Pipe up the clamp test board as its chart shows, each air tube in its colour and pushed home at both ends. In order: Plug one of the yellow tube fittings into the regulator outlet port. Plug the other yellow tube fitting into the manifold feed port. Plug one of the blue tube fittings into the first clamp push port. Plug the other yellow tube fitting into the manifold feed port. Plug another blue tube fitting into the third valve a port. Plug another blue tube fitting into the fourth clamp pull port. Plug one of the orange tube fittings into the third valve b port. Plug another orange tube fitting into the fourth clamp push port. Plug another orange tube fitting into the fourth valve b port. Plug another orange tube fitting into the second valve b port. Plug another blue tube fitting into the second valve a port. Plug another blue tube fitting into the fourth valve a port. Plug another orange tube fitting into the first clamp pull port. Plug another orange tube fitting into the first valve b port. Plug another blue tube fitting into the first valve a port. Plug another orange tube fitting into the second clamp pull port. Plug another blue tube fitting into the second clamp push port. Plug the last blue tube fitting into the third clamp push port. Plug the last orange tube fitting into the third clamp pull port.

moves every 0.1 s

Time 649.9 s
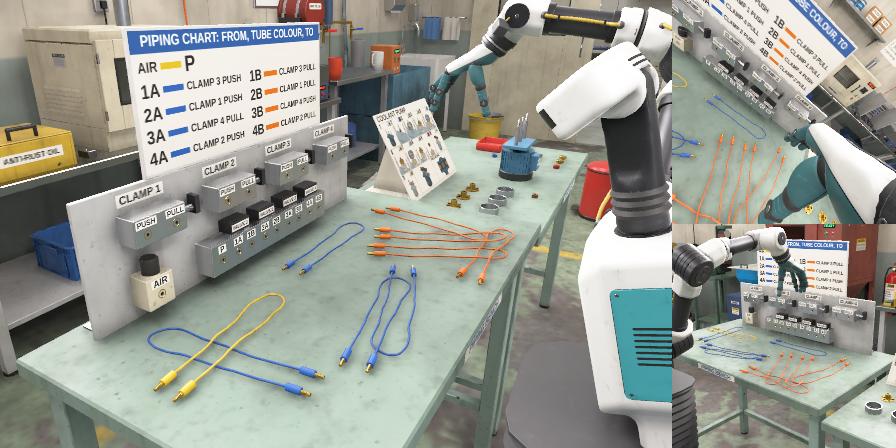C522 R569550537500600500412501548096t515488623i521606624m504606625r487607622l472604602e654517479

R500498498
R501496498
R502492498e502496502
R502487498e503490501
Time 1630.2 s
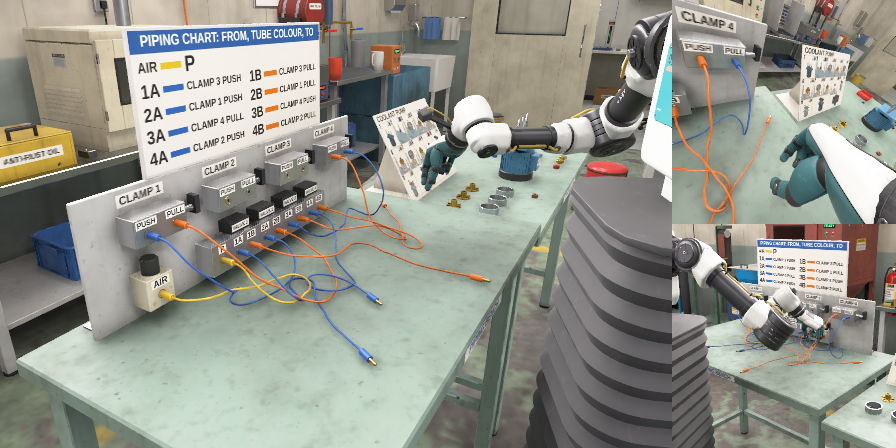C522 R559600559474596497492501600014t515527624i515567625m506544574r490541566l479539560e654562539

R494499502
R488499507500499500500
R484501512502495498500
R483503517505490497500
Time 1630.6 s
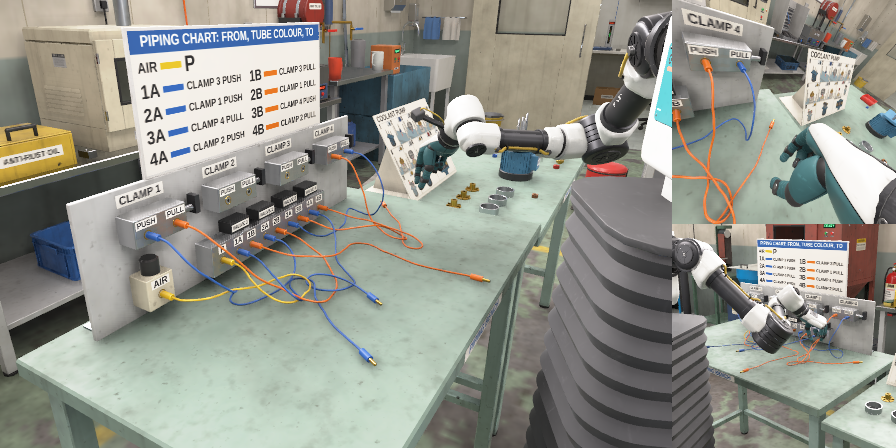C522 R554600563476597498488499599014t515527624i515567625m506544574r490541566l479539560e650566536

R485504517506487496500
R489503516507485496500
R492503514507485495500
R493503514507484495500
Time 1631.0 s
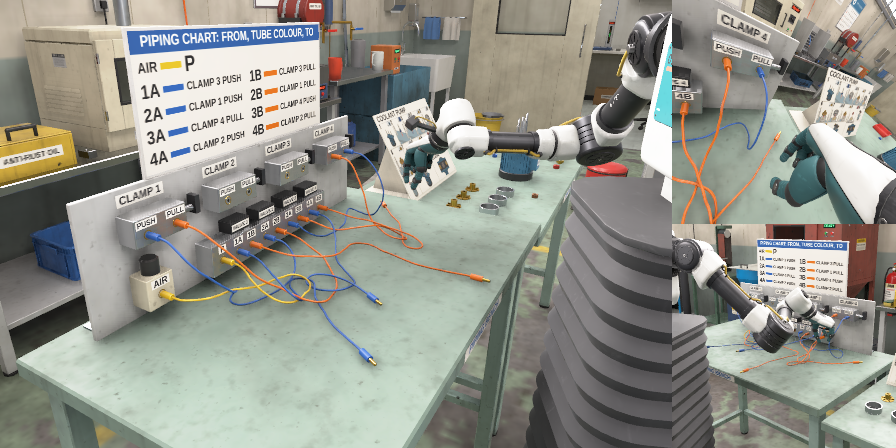C522 R550602570482598502467492594014t515527624i515567625m506544574r490541566l479539560e647566536

R494503513507484496500
R495503512507485496500
R496503510507485495500
R495503510507485495500
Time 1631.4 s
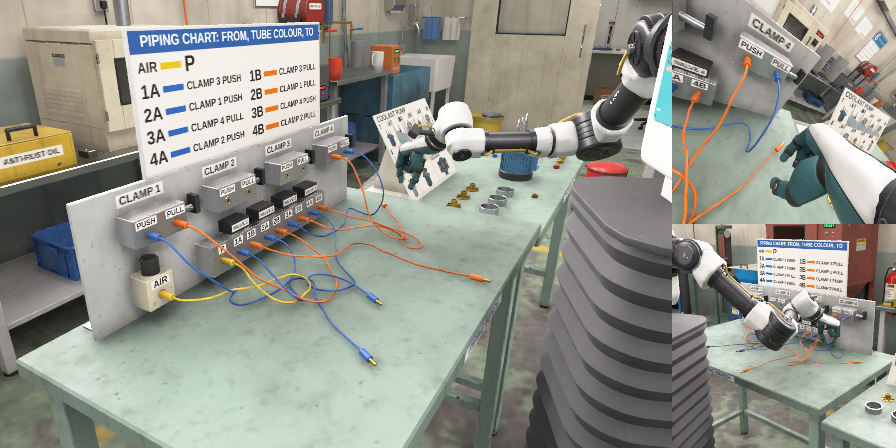C522 R548604576488599508446486583014t515527624i515567625m506544574r490541566l479539560e648564538

R496504510507485496500
R496504510507485496500
R496504510506484495500
R496504510506484495500
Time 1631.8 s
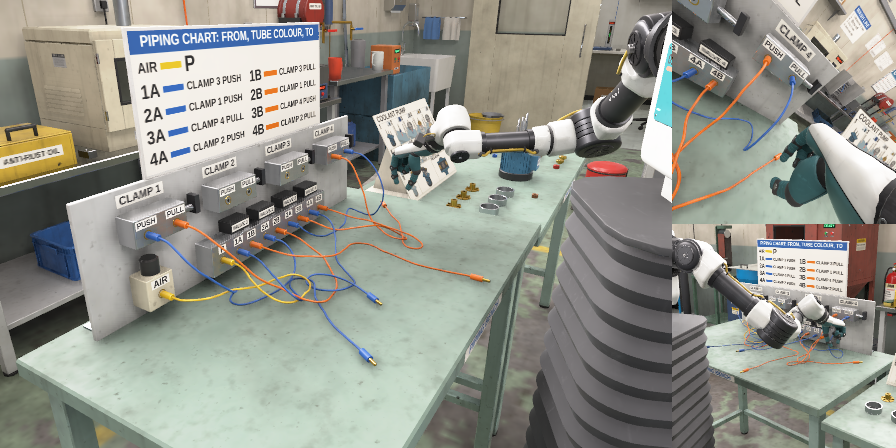C522 R547607581492599515428484568014t515527624i515567625m506544574r490541566l479539560e648563539

R497504510507485496500
R498504509507485496500
R499504509507485495500
R498504510507485495500
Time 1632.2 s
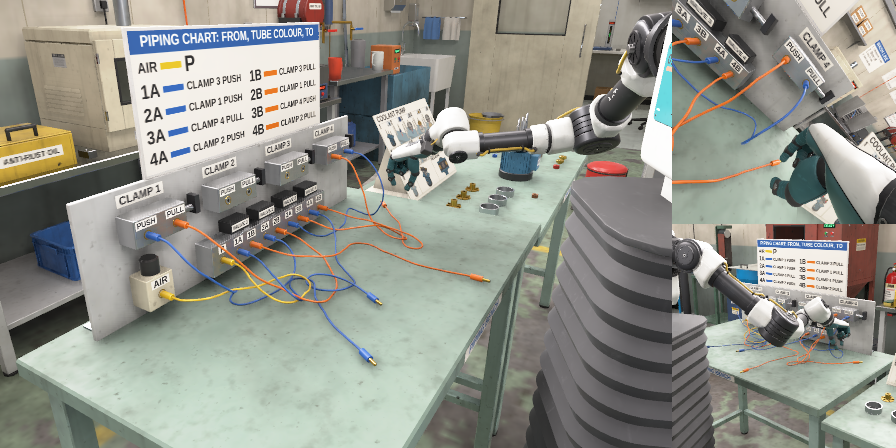C522 R546609586495597524414484549014t515527624i515567625m506544574r490541566l479539560e647561540

R497504510507484496500
R497504509506485496500
R497505510506485495500
R497505510507485495500
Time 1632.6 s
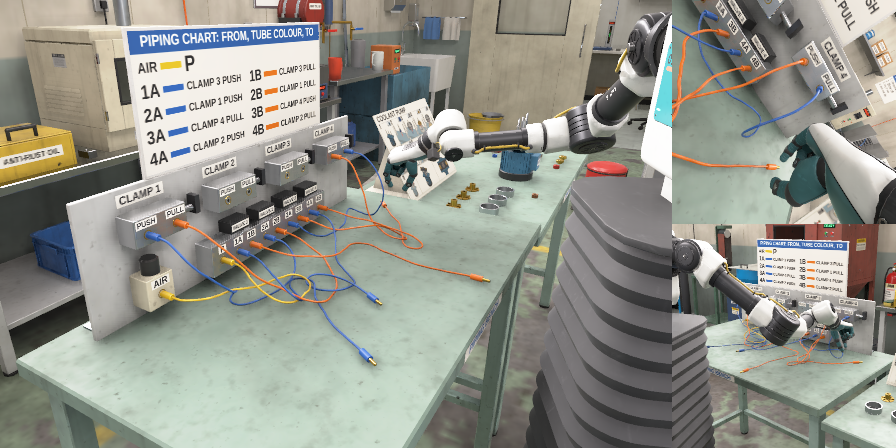C522 R545612590495595531405487527014t515527624i515567625m506544574r490541566l479539560e645561541

R497506510507484495500
R498507510507484495500
R497507511506485496500
R496508512507485495500
